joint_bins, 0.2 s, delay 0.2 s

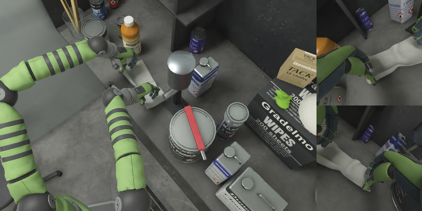R joints -46 76 21 49 -82 70 86, 634 347 51, 17 -6 -98, 98 -7 17, 36, tips 15 15 146, 23 66 144, 6 67 144. L joints -110 -45 -107 88 -69 51 8, 657 530 53, -8 1 -100, -100 5 8, 35, tips 15 -17 147, 23 -67 144, 6 -67 143. Torso joints 500. Camera 344 -68 1182, 25 29 -92, 77 -64 0

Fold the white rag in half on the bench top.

126 130 126 130 128 131 137 79 128 128 128 128 128 128 128 128 128 131 123 128 131 126 123 121 75 128 128 128 128 128 128 128 128 128 128
